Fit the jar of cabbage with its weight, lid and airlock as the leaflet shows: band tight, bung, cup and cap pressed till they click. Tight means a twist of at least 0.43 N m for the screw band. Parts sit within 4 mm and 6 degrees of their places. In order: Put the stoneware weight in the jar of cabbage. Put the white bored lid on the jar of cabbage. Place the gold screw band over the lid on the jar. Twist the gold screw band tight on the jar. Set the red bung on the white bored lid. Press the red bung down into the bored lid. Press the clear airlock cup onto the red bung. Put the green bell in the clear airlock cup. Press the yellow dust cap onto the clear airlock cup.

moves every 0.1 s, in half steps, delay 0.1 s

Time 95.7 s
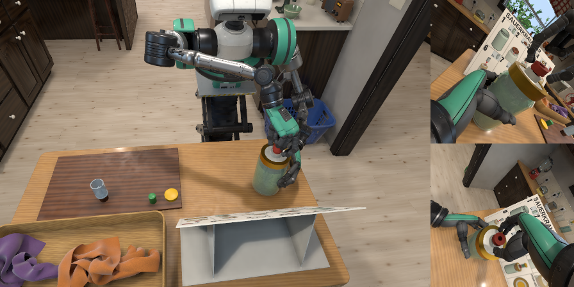C546 R551641381489599489572501431038t515520625i524573626m506573625r490540564l478539558e460595435 L553670381411521459458501591093t515508624i521399626m504401626r487402623l472406607e611685501

Ri500494500
R500502500t500505500i500494500m500495500
Rt500502500i500494500m500495500
Rt500500499i500499500m500495500
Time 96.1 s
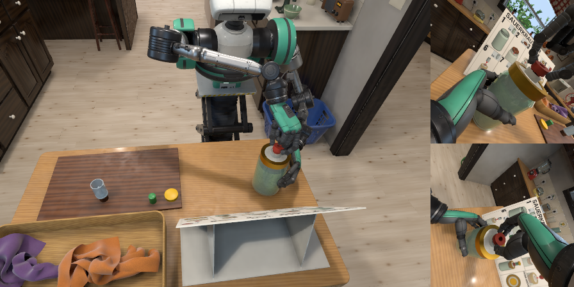C546 R551641381482597483572501431027t515525625i524567626m506568625r490540566l479539559e463593436 L553670381411521459458501591093t515508624i521399626m504401626r487402623l472406607e611685501

Rt500506498i499497499m500499499
Rt501514497i499494498m500496498r500500497l500501498
R498500501501500497500t501520495i499491497m500494497l501500497
R496498495511500489500t501515497i499493498m500494498r500500497
R492498492520500481500i499492498r500500497l501500497
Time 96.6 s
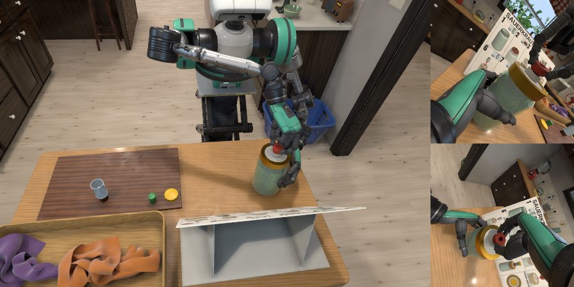C546 R551641381484597484572501431025t515527624i524566625m506567625r490540564l479539557e462593436 L553670381411521459458501591093t515508624i521399626m504401626r487402623l472406607e611685501

R492496491523500477500t501515496r500500497 Lt499473503
R491496489521500478500t501517495i499491497m500493497r500500497l500500498
R493498494513500486500t501519494i498490497m500492497r500500497l500500498
R497500497t501520494i498489497m500491497l500500498
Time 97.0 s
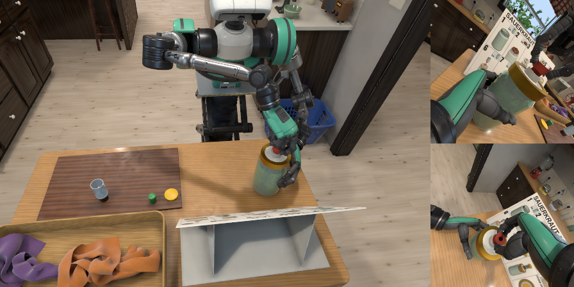C546 R550641380499600499572500431024t516527624i524566625m506566625r491540560l479539555e458598434 L553670381411521459458501591093t515508624i521399626m504401626r487402623l472406607e611685501

Rr500501497l500501498
hold
Rt502524492i498487496m499489496l500501499
R500502500t503533486i498482494m499484493r499501499l500501499
R503504501t503535486
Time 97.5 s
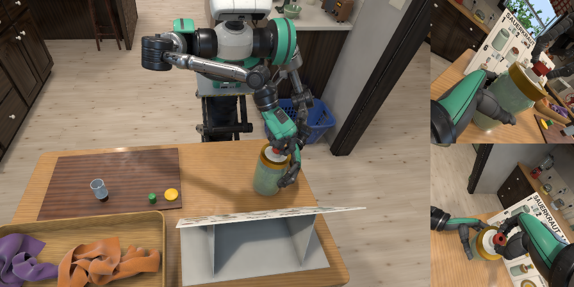C546 R550641380500600500572500431024t516527624i524566625m506566625r491541557l479540552e457599434 L553670381411521459458501591093t514508624i521399626m504401626r487402623l472406607e611685501

R503508501t503535485i497481493m499483492r499501499l500501499
R501512502r500501499l500501499
R500516500
R499520498
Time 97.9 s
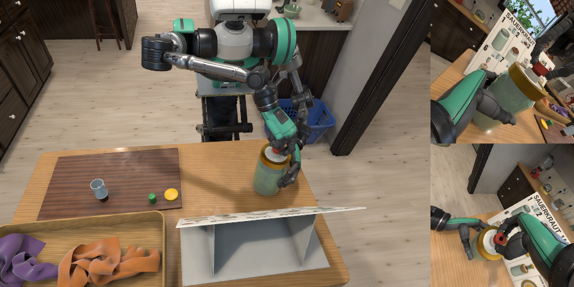C546 R550641381500600500572500431022t514528624i524565625m505565624r490542556l478541551e457599434 L553670381411521459458501591093t514508624i521399626m504401626r487402623l472406607e611685500

R499522498
R501500497
hold
hold
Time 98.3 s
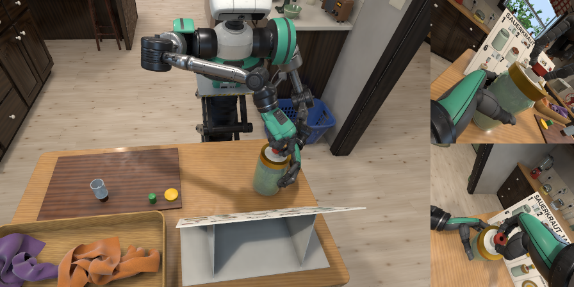C546 R550642381500600500572500431022t514528624i524565625m504565624r490542556l478542551e457599434 L553670381411521459458501591093t514508624i520399626m504401626r487402623l472406607e611685500

R500500500t506535485m501485494r500501500 L500500500
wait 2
Rt504530489i497484495m501487495
R499504498t505532487i497482494m500486494
R499506498t504530489i497484495m500487495
R499512498t505533487i497482494m500485494
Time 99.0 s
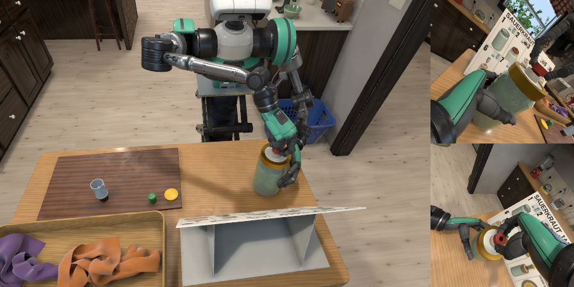C546 R550642380500600500572500431023t515528624i524565625m506565624r490543556l478542551e457599434 L553670381411521459458501591093t514508624i520399626m504401626r487402623l472406607e611685500

R499516498t505536484i497480493m500483493
R499520498t506539482i497479492m500482492
R499524498
R499528498
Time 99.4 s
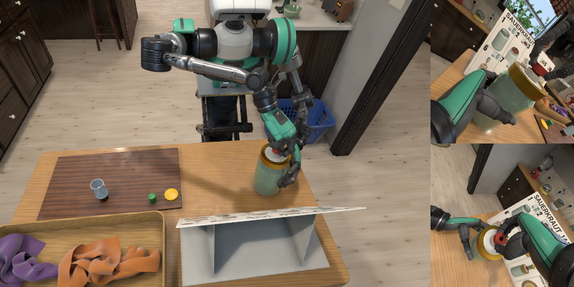C546 R550642380501600499572499431022t515528624i525565625m506565624r490543556l478542551e456600434 L553670381411521459458501591093t514508624i520399626m504401626r487402623l472406607e611685500

R500532500
R500524500
R500520500
R500514500
R500510500
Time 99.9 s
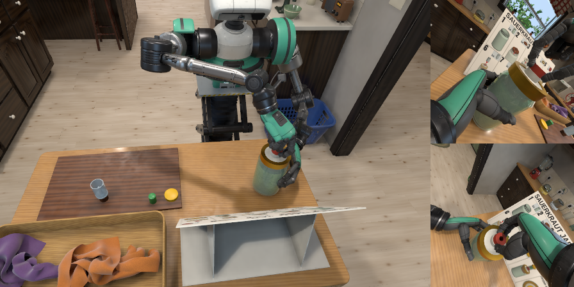C546 R550643380501600499572499431022t515528624i525564625m506565624r490543556l478542551e456600434 L553670381411521459458501591093t514508624i520399626m504401626r487402623l472406607e611685500

R500504500
R500502500
hold
hold
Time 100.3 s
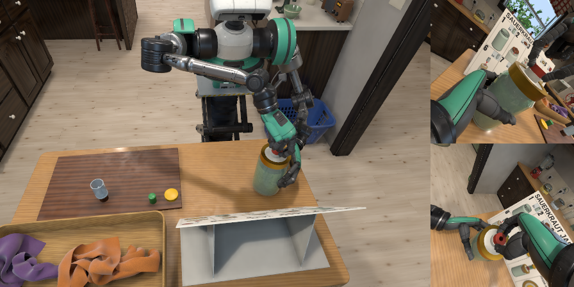C546 R550643380500600500572500431022t515528624i525565625m506565624r490543556l478542551e456600434 L553670381411521459458501591093t514508624i520399626m504401626r487402623l472406607e611685500

R500502500t502523493i498489497m500490497
Rt500502500i500499500m500499500
Rt500499500i500501500m500501500
R500502500t500499500i500501500m500501500
Rt500499500i500502500m500502500
R500498500t500500499i499500500m500500499
R500482500t500494500i499505500m500506500r500499501l500499501
R494464501t500488499i500512500m500513500r500500503
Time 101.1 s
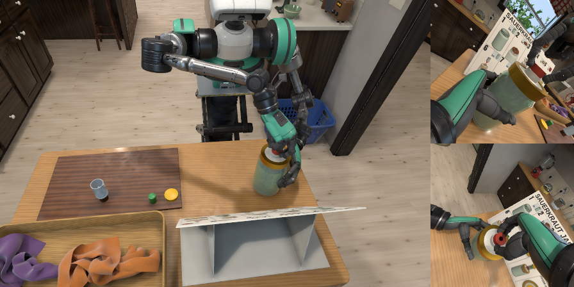C546 R550643380500600500572500431028t515525625i525567625m506568625r490543556l478542551e457600434 L553670381411521459458501591093t514508624i520399626m504401626r487402623l472406607e611685501

R468454496500504500500t500490500i499512500m500513501r500499504l501498505
R435458491500510500500t500495500i499506500m500506501r500500505l501499504
R409470486500514500500m500500501r500498505l501498504 Lt501473503i499510502
R398486485500514500500t500501500m500498500r500500503l501498503
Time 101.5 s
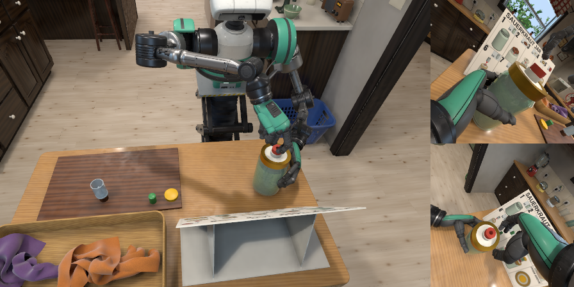C546 R542634379500600500569500428050t515515624i524579625m506580625r490542561l479540555e452597436 L553670381411521459458501591093t514508624i520399626m504401626r487402623l472406607e611685500

R393496485500516500500e426498525
R393500485501518502500r500500502l500500502
R395502484503520501500
R395504484502522499500
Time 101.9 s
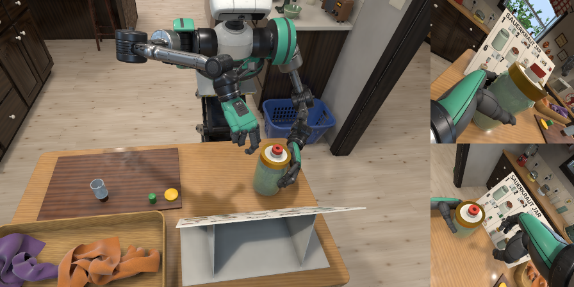C546 R519633376500600500560500420048t515515624i524578625m506578625r490541564l479538558e436597441 L553670381411521459458501591093t515508624i520400626m504401626r487402623l472406607e611685501

R395506484500524500500r500499501l500501501
R393508485501524502500r500499501
R393508485501524502500e450510535
R395508484501524502500l500500501e451510538
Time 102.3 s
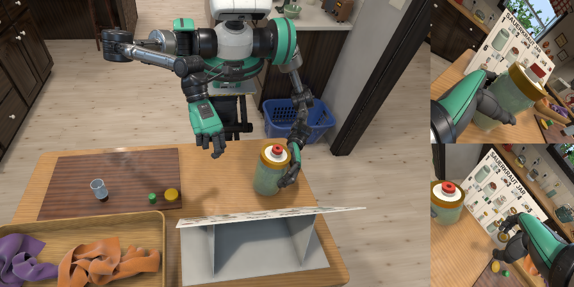C546 R497635373500600500545500411048t515515624i524578625m506578625r490540565l479539559e423601447 L553670381411521459458501591093t515508624i520400626m504401626r487402623l472406607e611685501

R395510484500526500500
R395514484501526502500
R395514484501526502500
R396514486500524500500
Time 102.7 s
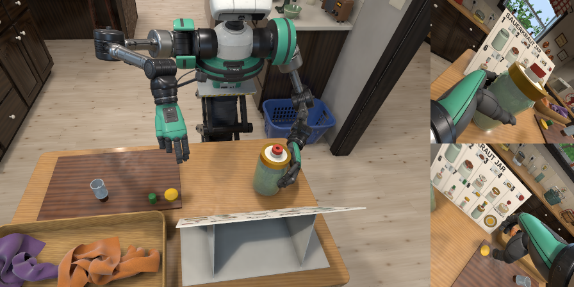C546 R475637369500600500528500404048t515515624i524578625m506578625r490540566l478539560e414604455 L553670381411521459458501591093t515508624i520400626m504401626r487402623l472406607e611685500

R396516486500524500500
R396516486501524502500
R395518484501524502500e479510526
R395520484500522500500
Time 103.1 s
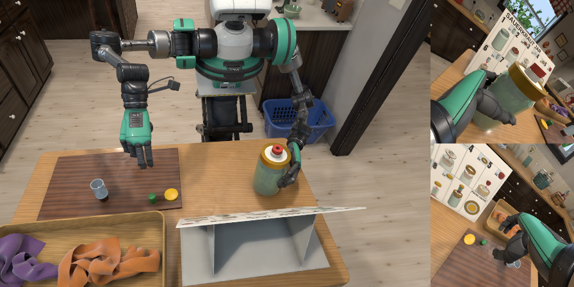C546 R453641366500600501511501401048t515515624i524578625m506578625r490540566l478539560e407609461 L553670381411521459458501591093t515508624i520400626m504401626r487402623l472406607e611685500

R395520484500520500500 Lt500473503i501510502
R398526485500520500500
R400530486498518501500
R403540487499518503500
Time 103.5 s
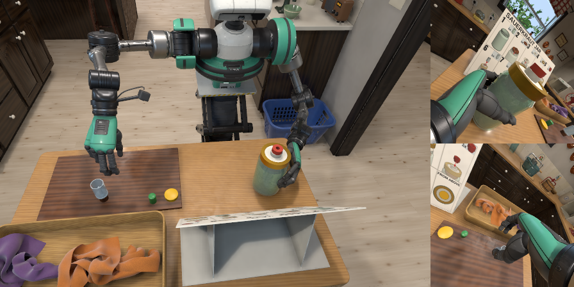C546 R432646363501600501496501400048t515516624i524578625m506578625r490540566l478539560e404612465 L553670381411521459458501591093t515508624i521400626m504401626r487402623l472406607e611685500

R417552488501514502500
R434564489500512500500
R460562493
R480548498
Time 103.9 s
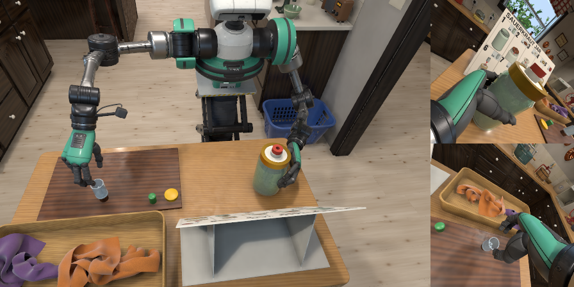C546 R415657361500600501486501401048t515516624i524578625m506578625r490540566l478539560e402616468 L553670381411521459458501591093t515508624i521400626m504401626r487402623l472406607e611685500

R496526500
R500510500
hold
hold
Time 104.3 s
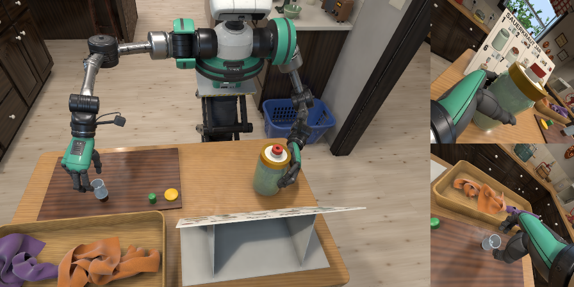C546 R414662361500600500486500401048t515516624i524578625m506578625r490540566l478539560e401617468 L553670381411521459458501591093t515508624i521400626m504401626r487402623l472406607e611685501

R503514501
R503530501
R501546502
R500550500
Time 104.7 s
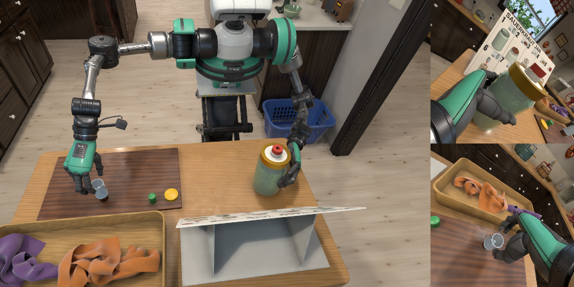C546 R414666361500600500486500401048t515516624i524578625m506578625r490540566l478539560e401618468 L553670381411521459458501591093t515508624i521400626m504401626r487402623l472406607e611685500

R500544500
R500530500t500503500i500497500m500497500
R500516500t500505500i500495500m500495500e499496503
R500506500i500495500
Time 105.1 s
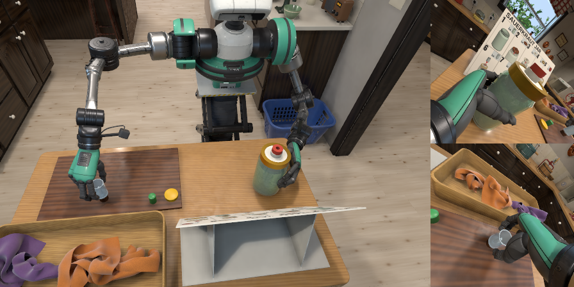C546 R414675361500600500486500401045t515517624i524577626m506577625r490540566l478539560e401620468 L553670381411521459458501591093t515508624i521400626m504401626r487402623l472406607e611685501

Rt500504500i500495500m500495500
Rt500503500i500495500m500495500
Rt500503500i500495500m500495500
Rt500503500i500494500m500495500
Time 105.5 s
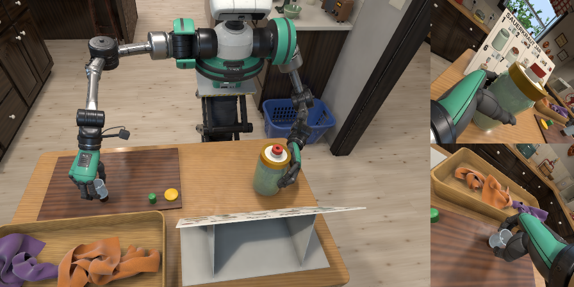C546 R414675361500600500486500401035t515521624i524571626m506570625r490540566l478539560e401619468 L553670381411521459458501591093t515508624i521400626m504401626r487402623l472406607e611685501

Rt500499500i500499500m500495500
Rt500501500i500498500m501500500
Rt501508499i499496499m500498499l500500499
Rt501515497i499493498m500496498r500500497l501500497
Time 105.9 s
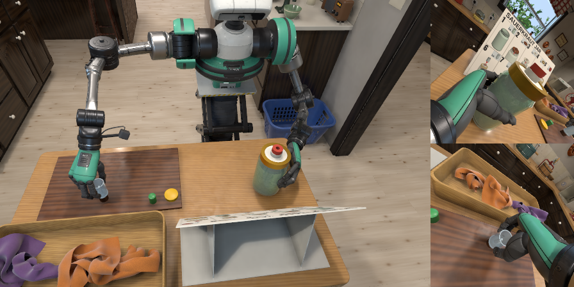C546 R414675361500600500486500401034t515520624i524569626m506568626r490540566l478539560e401619468 L553670381411521459458501591093t515508624i521400626m504401626r487402623l472406607e611685501

R500498500
R500484500i499492498m500494498
R501464502r500500497l501501497
R505436502500498500500t501513497i499491498
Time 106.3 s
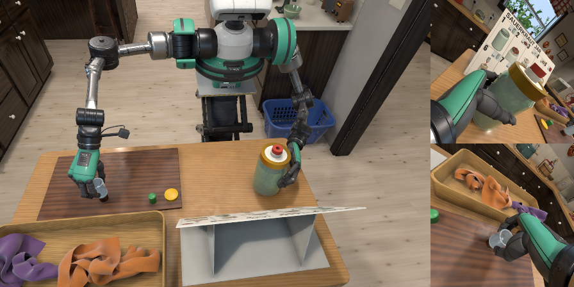C546 R414673361500600500486500401031t515522624i524569626m506568625r491540563l479539557e401619468 L553670381411521459458501591093t515508624i521400626m504401626r487402623l472406607e611685501

R510416502500494500500t501514497m500493498r500500497
R526406504500490500500r500500497l500500498
R542406506500486500500l500500498
R562414508501484502500t501516497r499501497l500500498
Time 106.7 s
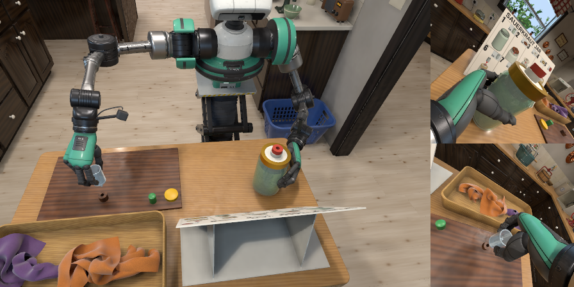C546 R418656362500600500491500400031t515522624i524568625m506567625r491540559l479540554e401616468 L553670381411521459458501591093t515508624i521400626m504401626r487402623l472406607e611685501

R576426511501484502500i498491498l500501498
R588442512500482500500t502517496m500493497e513474486
R595452514500480500500t502518496i498490498m500492497r500501499l500501499e514476483
R598460515502478499500r500502499e516478482
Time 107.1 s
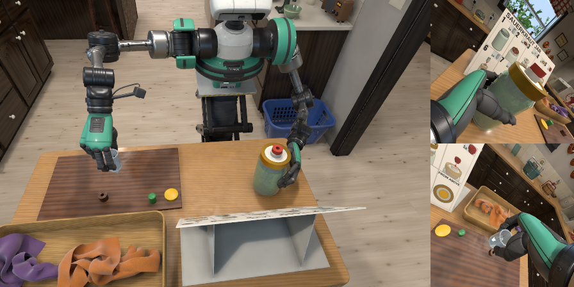C546 R434642364500600500504500400030t515522624i524568626m506567625r490541557l479541552e403612466 L553670381411521459458501591093t515508624i521400626m504401626r487402623l472406607e611685501

R600464516502478499500l500501499e519478479
R602466515500478500500i499490497e523474477
R602468515500478500500
R602470515500476500500
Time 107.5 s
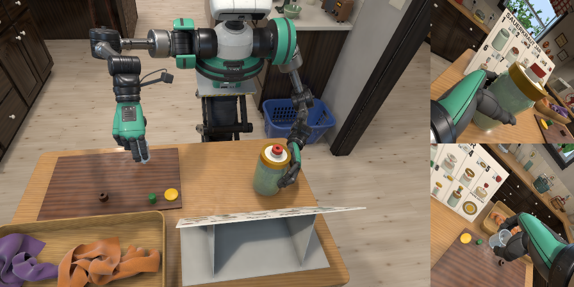C546 R455634367499600500519500402030t515522624i524568626m506567625r490543556l478542551e407607462 L553670381411521459458501591093t515508624i521400626m504401626r487402623l472406607e611685501

R602472515501476497500
R604474514501476497500
R604476514500476500500
R605476516500476500500e542472471
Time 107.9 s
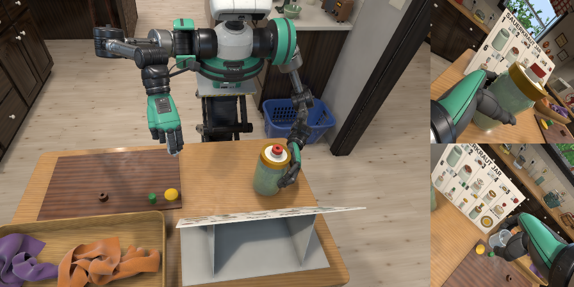C546 R477628370500600500536500407030t515522624i524568625m506567625r490543556l478542551e414603455 L553670381411521459458501591093t515508624i521400626m504401626r487402623l472406607e611685500

R603480517499478498500
R604482514499478498500
R604486514500478500500
R607486515500478500500
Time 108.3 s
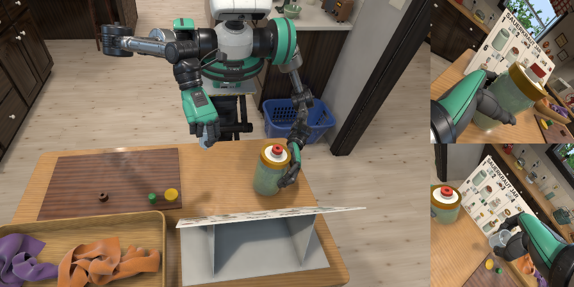C546 R499624373500600500551500414030t515522624i524568625m506567625r490543556l478542551e423598449 L553670381411521459458501591093t515508624i521400626m504401626r487402623l472406607e611685501

R607488515499480498500
R605492516499480498500e561482476
R605492516500482500500
R605494516500484500500
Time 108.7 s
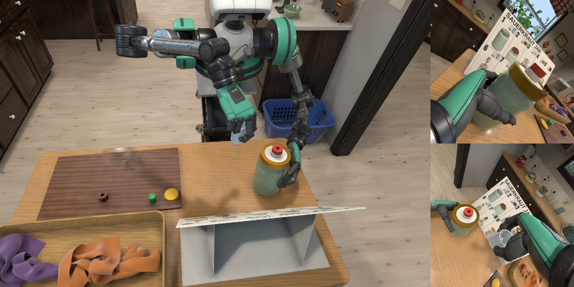C546 R521623376500600500563500422030t515522624i524568625m506567625r490543556l478542551e436594442 L553670381411521459458501591093t515508624i521400626m504401626r487402623l472406607e611685501

R607496515499484498500
R602502515499486498500
R595510514499490498500
R570518511499494498500
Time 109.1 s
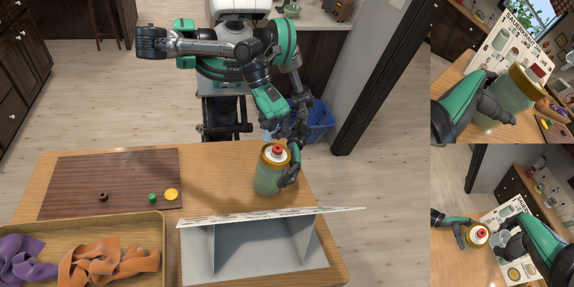C546 R543622379500600500571500430030t515522624i524568625m506567625r490543556l478542551e452593438 L553670381411521459458501591093t515508624i521400626m504401626r487402623l472406607e611685500

R542524506
R517516504
R504506500
L500500500
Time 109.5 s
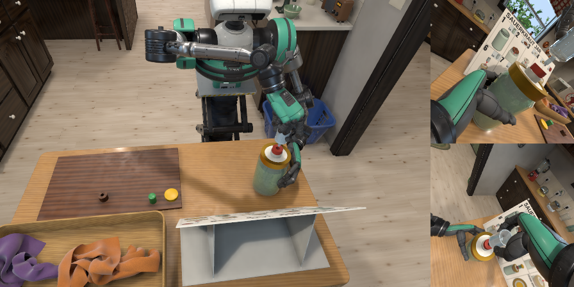C546 R551626380500600500572500431030t515522624i524568625m506567625r490543556l478542551e460594436 L553670381411521459458501591093t515508624i521400626m504401626r487402623l472406607e611685500

Lt499473503i499509502m501516500
hold
R498500501
R496504500
R497508499
R497510499
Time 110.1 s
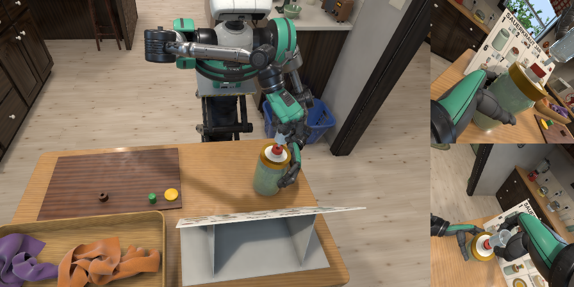C546 R551626380500600500572500431030t515522624i524568625m506567625r490543556l478542551e459594436 L553670381411521459458501591093t515508624i520400626m504401626r487402623l472406607e611685501

R500510500
R500512500
R500512500
R500512500
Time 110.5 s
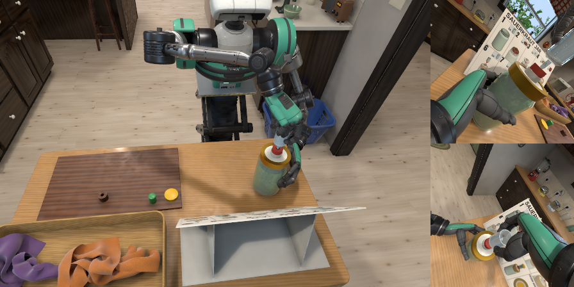C546 R551629380500600500572500431030t515522624i524568625m506567625r490543556l478542551e459595436 L553670381411521459458501591093t515508624i520400626m504401626r487402623l472406607e611685501

R500508500
R500504500
hold
hold
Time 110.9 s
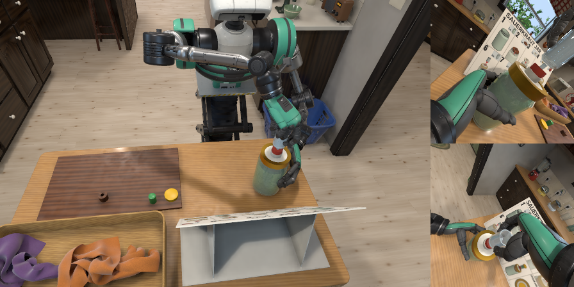C546 R551631380500600500572500431030t515522624i524568625m506567625r490543556l478542551e458596435 L553670381411521459458501591093t515508624i520400626m504401626r487402623l472406607e611685501

R500500500t502521494i498489497m499492497
R500504500t503528491i498486496m499488496
R500510500t503529491i498485496
R500512500i498484495m500487495
R500512500t503529491
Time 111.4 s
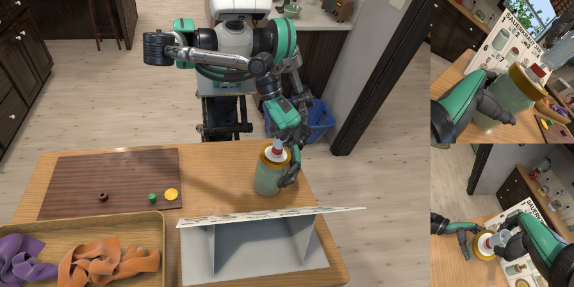C546 R551632380500600500572500431029t515523624i524568626m506567625r490543556l478542551e458596435 L553670381411521459458501591093t515508624i520400626m504401626r487402623l472406607e611685501

R500510500
R500510500
R500514500
R500514500
